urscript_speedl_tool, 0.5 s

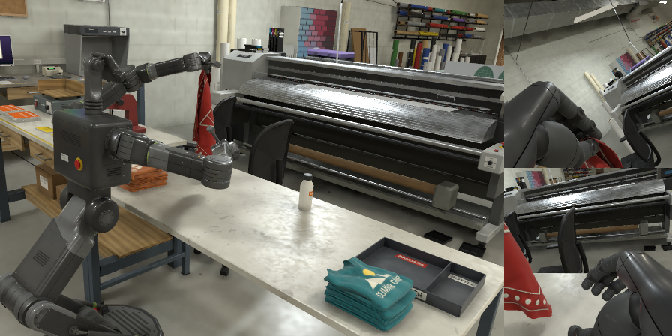R -96 560 1874, -39 60 70, 73 -25 63, 46, tips 15 16 124, 21 77 126, 4 78 125, -13 78 121, -28 80 109. L -189 226 2113, 12 66 74, -10 75 -65, 0, tips 12 -39 124, 21 -49 125, 3 -51 126, -13 -47 122, -28 -49 109. Base. Camera 778, 2 31 95, 100 -6 0

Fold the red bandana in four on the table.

speedl(in_tool([0.016, 0.007, 0.021, -0.06, 0.26, 0.31]), a=5) # right
rq_move(132) # right
set_thumb([0.000, 0.000, 0.000]) # right
set_index([0.000, 0.000, 0.000]) # right
set_middle([0.000, 0.000, 0.000]) # right
set_ring([0.000, 0.000, 0.000]) # right
set_little([0.000, 0.000, 0.000]) # right
speedl(in_tool([-0.005, -0.003, 0.003, 0.00, -0.20, -0.17]), a=5) # left
rq_move(255) # left
set_thumb([0.000, 0.000, 0.000]) # left
set_index([0.000, 0.000, 0.000]) # left
set_middle([0.000, 0.000, 0.000]) # left
set_ring([0.000, 0.000, 0.000]) # left
set_little([0.000, 0.000, 0.000]) # left
set_base([0.000, 0.000, 0.000])
